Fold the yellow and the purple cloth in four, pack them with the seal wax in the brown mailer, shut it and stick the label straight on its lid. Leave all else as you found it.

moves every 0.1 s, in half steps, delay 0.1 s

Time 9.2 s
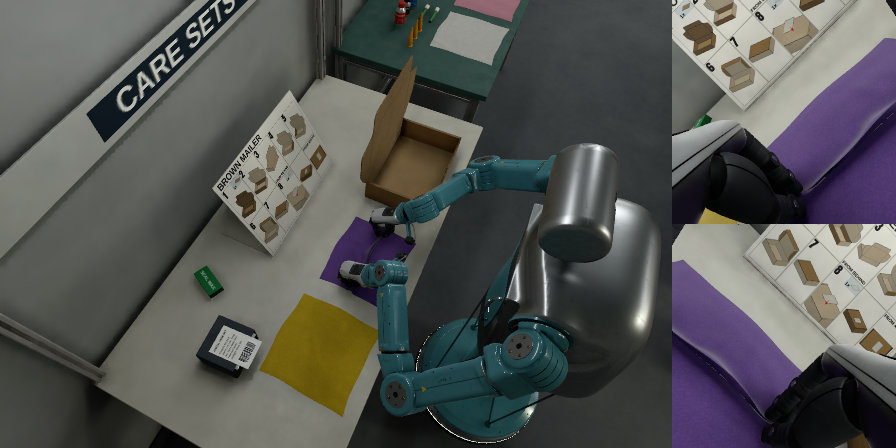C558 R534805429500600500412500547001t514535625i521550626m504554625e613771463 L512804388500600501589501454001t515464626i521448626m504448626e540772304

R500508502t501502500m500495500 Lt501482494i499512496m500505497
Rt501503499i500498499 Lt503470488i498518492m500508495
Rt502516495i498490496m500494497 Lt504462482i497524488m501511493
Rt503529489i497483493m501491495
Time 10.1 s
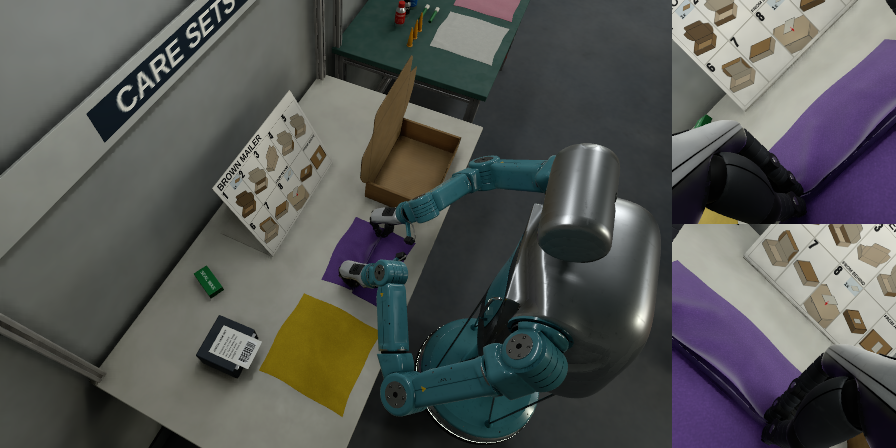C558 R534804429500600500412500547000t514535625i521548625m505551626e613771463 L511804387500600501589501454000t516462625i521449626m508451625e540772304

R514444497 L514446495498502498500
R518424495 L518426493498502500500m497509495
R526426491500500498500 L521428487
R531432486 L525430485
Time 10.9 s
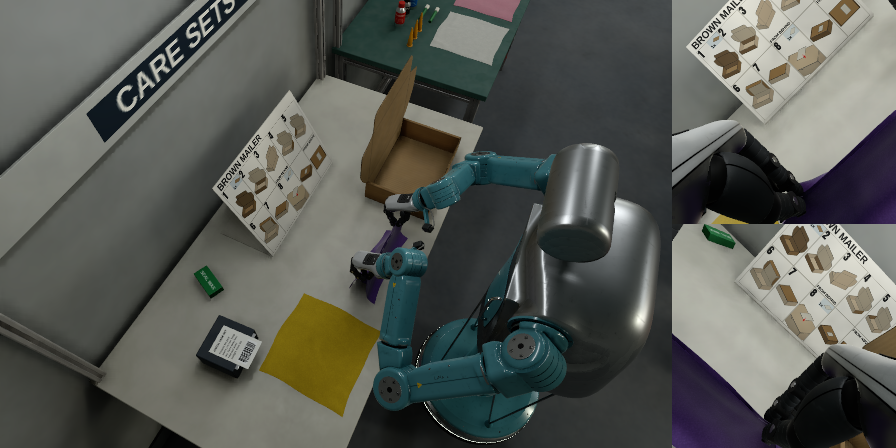C558 R544781425501600500412501547000t514535625i521549625m506551626e607765465 L521781383500600500589500454000t516462625i521449626m503453624e535766307

R551468473e473408546 L553468473e476464493
R535484484e484436529 L535484482e479468491
Re495474510 L512496491
hold
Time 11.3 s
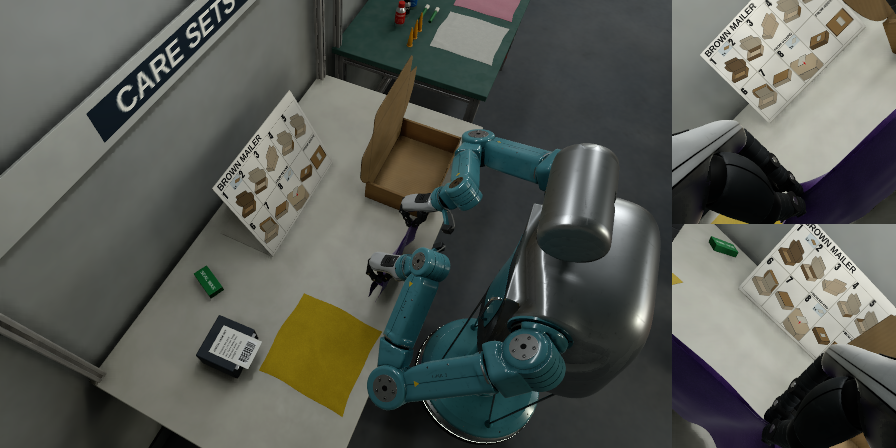C558 R553774420501600501412500547000t514535625i521549625m506551626e602751472 L530773378499600500589500454000t516462625i521449626m503453624e531761306

hold
hold
hold
R471516518e505480516 L471518520e490482495
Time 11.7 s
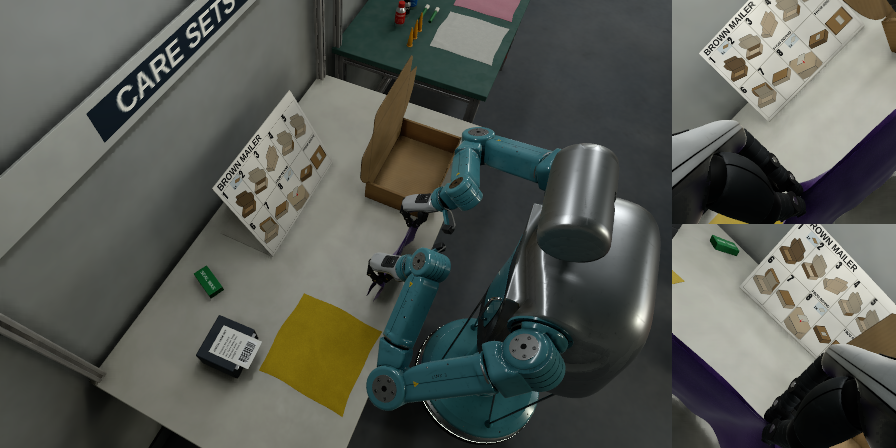C558 R553774420501600500412501547000t514535625i521549625m506551626e602750472 L530774378500600499589499454000t516462625i521449626m503453624e531760305

R440534533e511478519 L444534537e488480495
R426542542e511492511 L430544542500498500500e494492502
R428544538500500502500e506504504 L430546540
R434550534 L436552536
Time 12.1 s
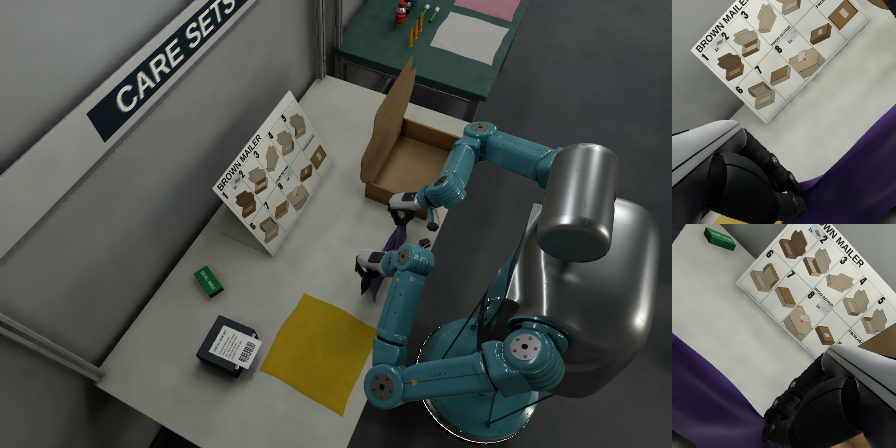C558 R543779425502600500412502547000t514535625i521549625m506551626e603747474 L521779384500600499589499454000t516462625i521449626m503453624e529758305

R440558531 L442556533
R444564529e503528486 L446562531e515522513
R447564527 L448564529
R449558525 L451560527
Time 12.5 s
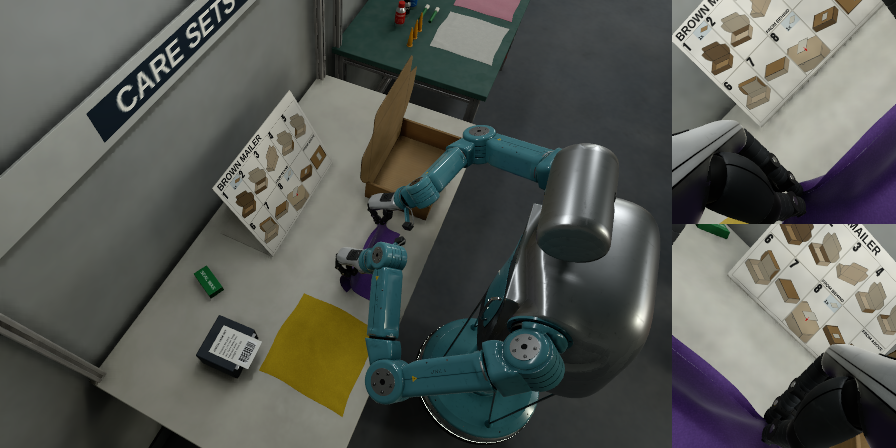C558 R530791432502600501412501547000t514535625i521549625m506551626e603751473 L508791391501600498589499454000t516462625i521449626m503453624e530760308

R451552523 L453550527
R453542521 L455540527
R459532518 L459528522
R475518511 L475514513
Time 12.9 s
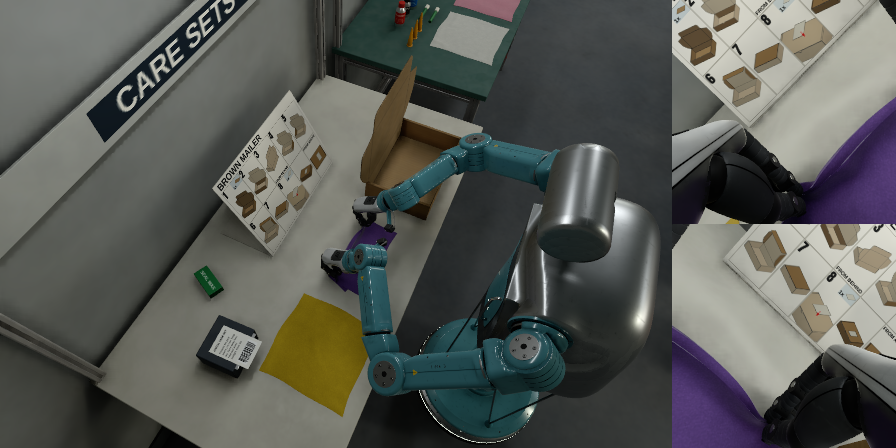C558 R520801437502600501412501547000t514535625i521549625m506551626e601754469 L498801396501600499589499454000t516462625i521449626m503453624e532762313

R490506505
L500502500
hold
hold
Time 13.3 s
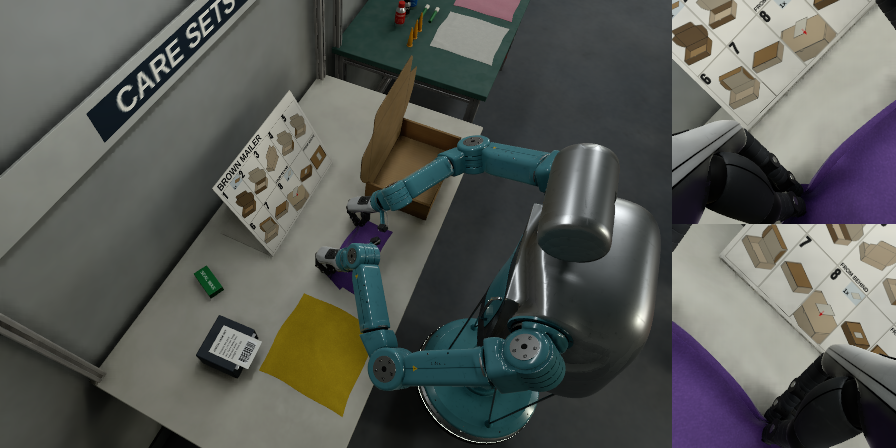C558 R517803439501600501412501547000t514535625i521549625m506551626e600755467 L495803398500600499589499454000t516462625i521449626m503453624e532762315

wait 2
L500504502
hold
L502502500
hold
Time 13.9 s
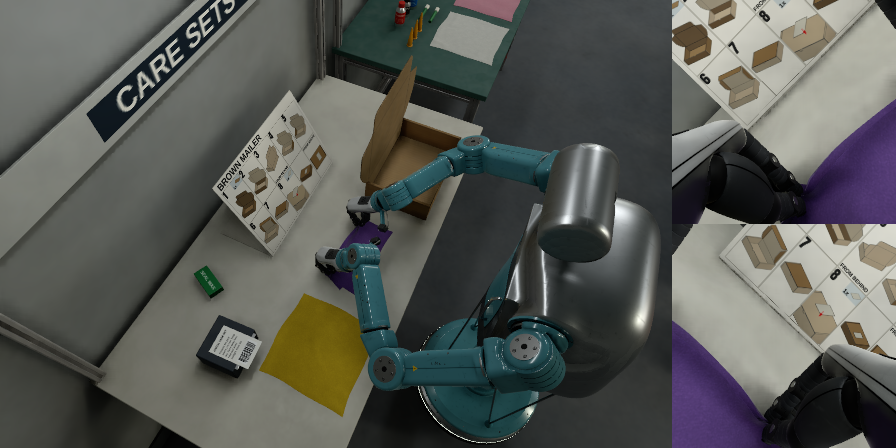C558 R517803439501600501412500547000t514535625i521549625m506551626e600755468 L495803398500600499589500454000t516462625i521449626m503453624e532762315

L500502500
hold
Rt504527488i498487494m499495496 L498500500t502473488i498516493m501501498
R498498500t501502498i500509501m498512500 L496500498t500499498i500492501m500484502
R498494502t500481499i499529501m499524501 L496496498t499523500i500476501m500472502
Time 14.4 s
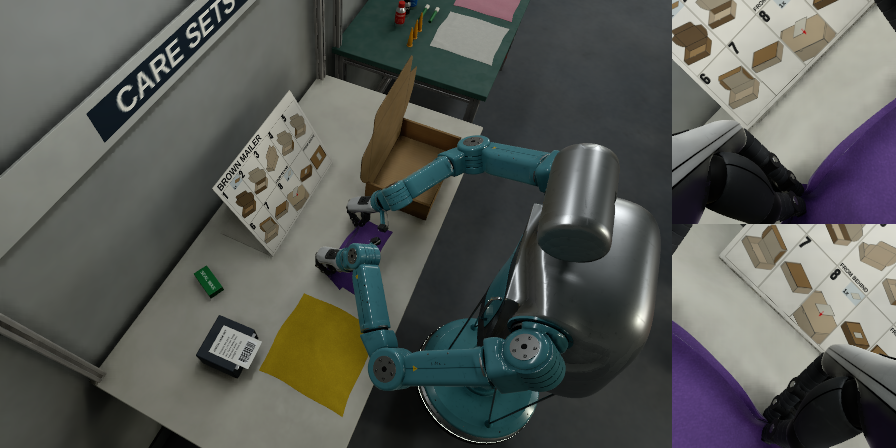C558 R517804439501600501412500547000t515536625i525548625m505552626e600755468 L495803398500600499589499454000t516461625i523449626m503451624e532762315

R496492502t500474500i496532500m500528500 L496494498t499529500i498472500m500470501
R498488500t500475500m500519499 L494488498502500500500t500527500i498476499m501480500
R498484500t500488500i499511499m500510499 L494484498t500512499m501490499
R502476500 L498476496t500503499i499495499
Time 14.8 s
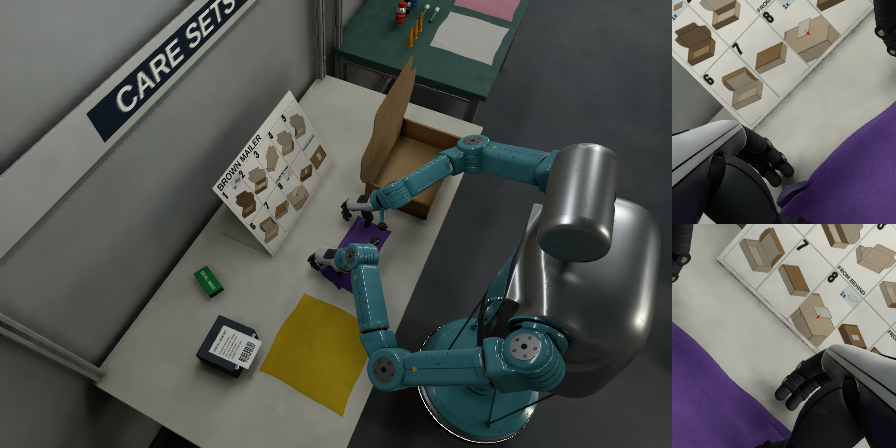C558 R516801439501600501412500547051t515513624i521580625m504580625e600754468 L494802398500600500589500454052t515487625i521421626m503420625e532762315

R506470500 L502468494
R514458497t500501500 L507456490
R522448497t500501500e505476520 L515448483
R532440496 L521440477
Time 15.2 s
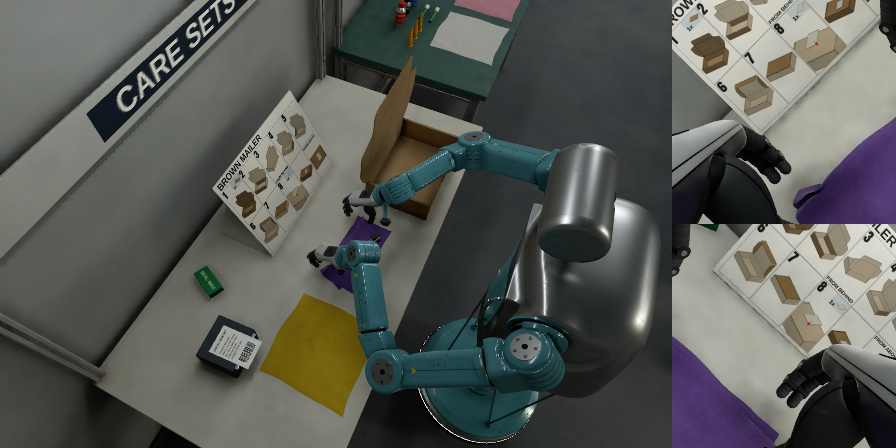C558 R518794439501600501412500547055t515512625i521582625m504582626e600752469 L495794396500600500589500454055t515488624i521418625m504418625e530760313

R540434496 L527434474e485476479
R546430493 L530430466
R548430493 L532430460
R534452496 L522452471
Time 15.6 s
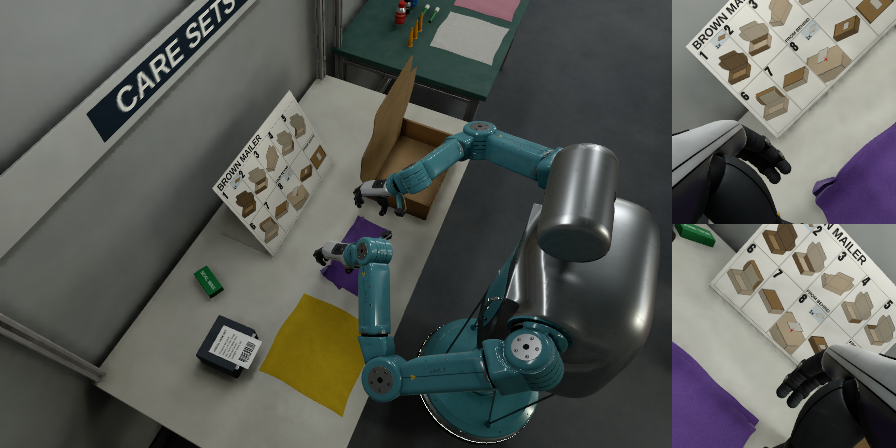C558 R527780438500600501412500547055t515512625i521582625m504582626e602746474 L501780389500600500589500454055t515488624i521418625m504418625e528755309

R514480499 L509480487
hold
hold
R501506486502472502500 L501506514498528502500
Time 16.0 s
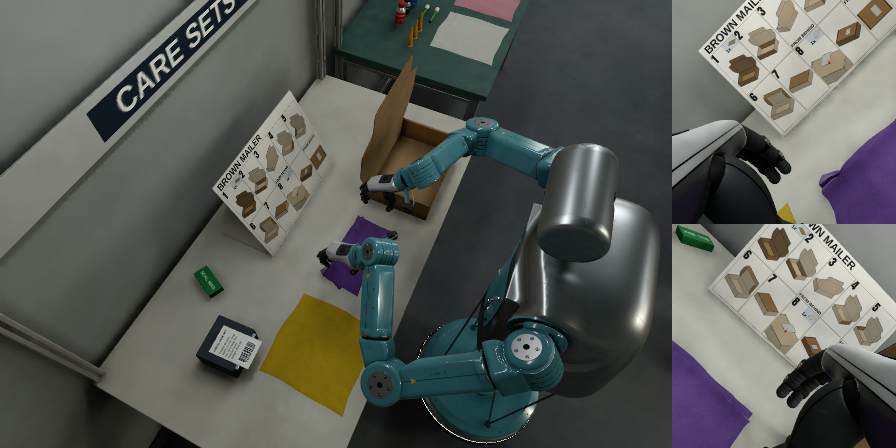C558 R530775437501600501412500547055t515512625i521582625m504582626e603744476 L503775387500600500589500454055t515488624i521418625m504418625e527754306

R501514474502446502500 L502514528498554504500
R500518470504436502500e523498517 L502518534498566504500
R498518470504436502500e519494515 L500518534500566504500
R500518470504436502500 L498518534500566504500
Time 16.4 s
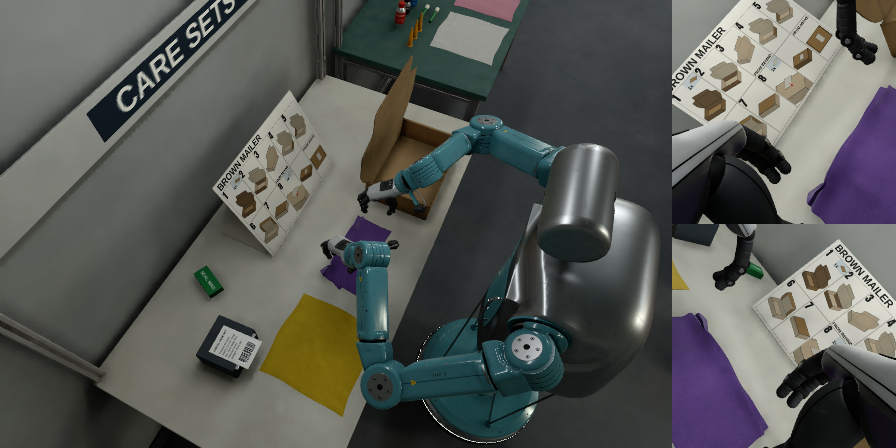C558 R530778432499600503401499512055t515512625i521582625m504582626e607744478 L503778392497600499566501425055t515488624i521418625m504418625e526753305

R500520472504436502500 L500518534500568504500
R500518472504436502500 L500520534500568504500
R500518472504436502500 L498520532500566504500
R500518470504436502500 L500518530498566504500
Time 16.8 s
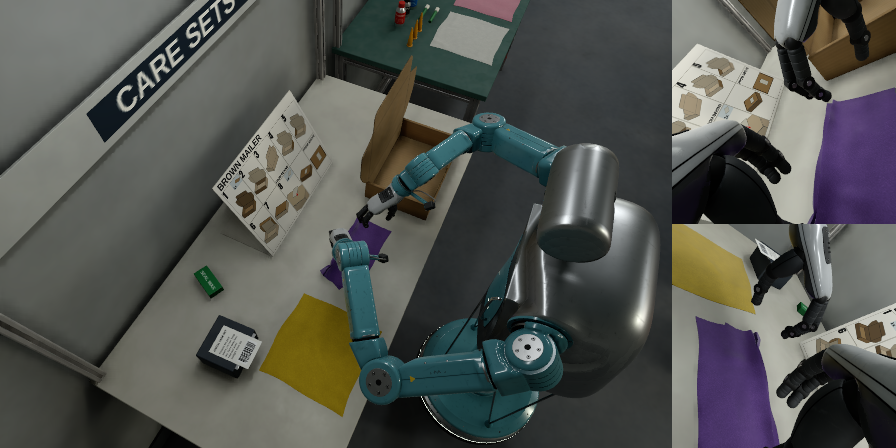C558 R530782426496600506406498465055t515512625i521582625m504582626e609744480 L503782399494600500522502403055t515488624i521418625m504418625e526752307

R500518470504436502500 L500518530498566506500
R500518470504436502500 L502518532500566506500
R498520468504440500500 L502520532500562504500
R492526464502450500500 L506526538500552504500
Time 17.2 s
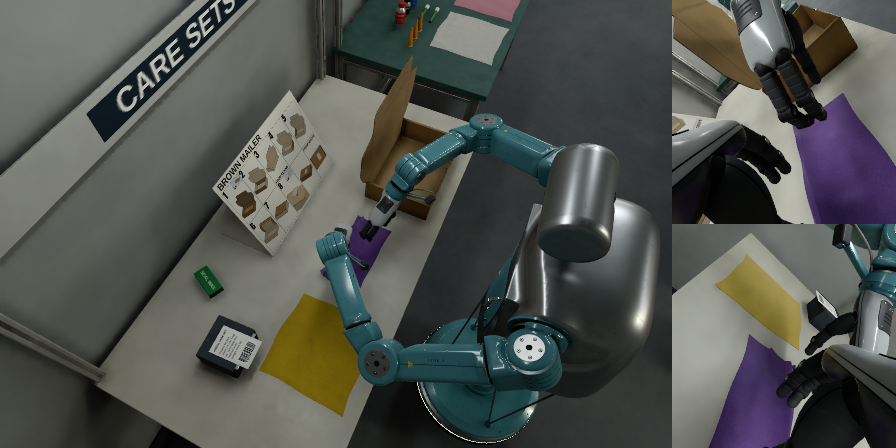C558 R530786420492600506432499427055t515512625i521582625m504582626e607744478 L503786406492600503475501403055t515488624i521418625m504418625e525750316

R488536461502462502500 L512536541498540504500
R484544459502478502500 L518544543498522504500
R482550461502490500500 L518550539500510502500
R484552471 L514556527
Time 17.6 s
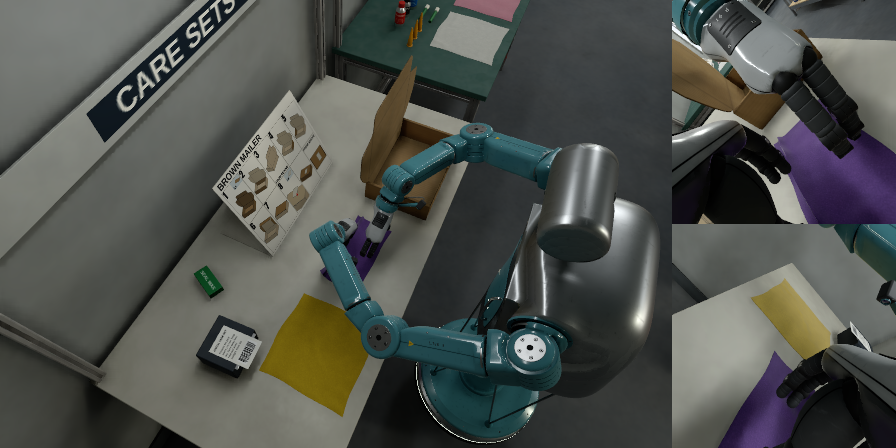C558 R527794412490599505451500413055t515512625i521582625m504582626e600747472 L506794415491599505452500412055t515488624i521418625m504418625e528749330

R489550483 L509552518
R496532492 L504532508
hold
L500500500
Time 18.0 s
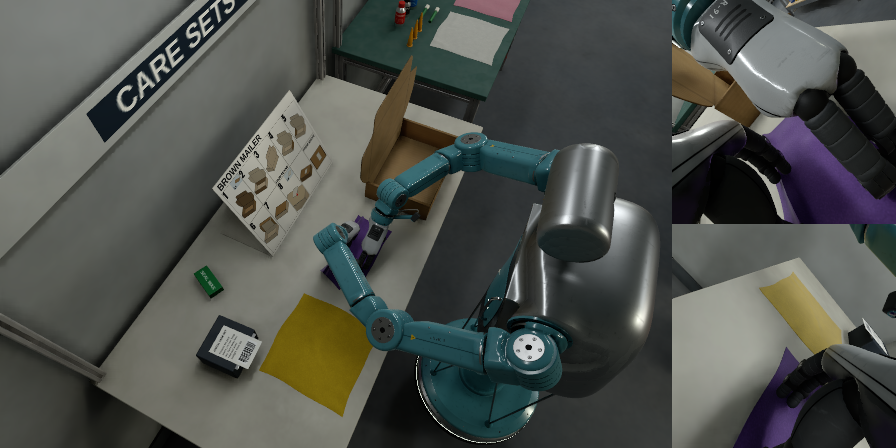C558 R525802409491599506452500412055t515512625i521582625m504582626e598751467 L507803418491599505451500413055t515488624i521418625m504418625e531752335

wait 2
R500502500
hold
R500502500 L498498500
hold
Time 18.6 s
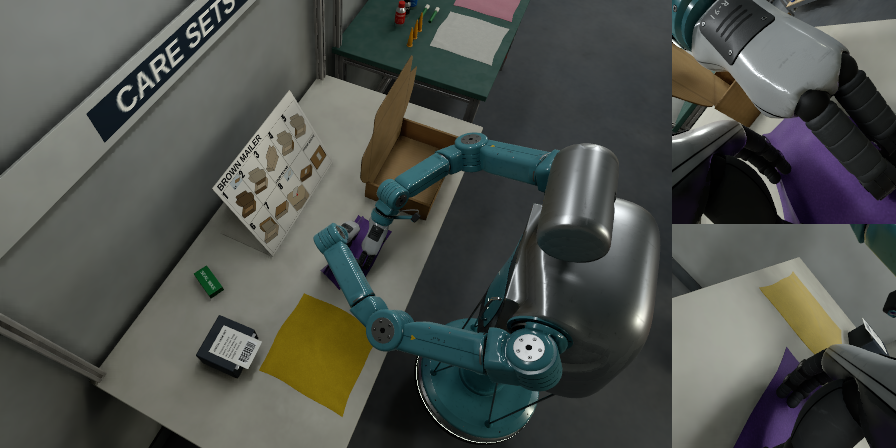C558 R525803409491599506452500412055t515512625i521582625m504582626e598752467 L507803418491599505451500413055t515488624i521418625m504418625e531752335

hold
hold
R500502502 L500502500
R500506502 L500506500
R500508500 L500508500
